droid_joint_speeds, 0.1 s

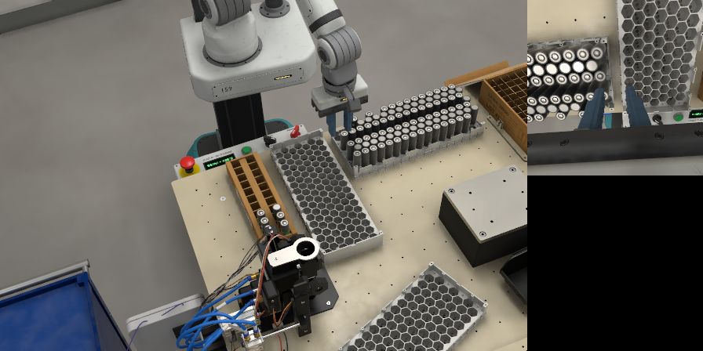R joints -21 22 109 0 49 12, 516 172 118, -1 0 -100, 14 -99 0, 26. Torso joints 430. Camera 1484 -107 1144, -65 6 -76, 21 97 -9

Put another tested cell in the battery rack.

[0.40, 0.16, -0.25, 0.00, 0.09, -0.40, 0.76, 0.000]
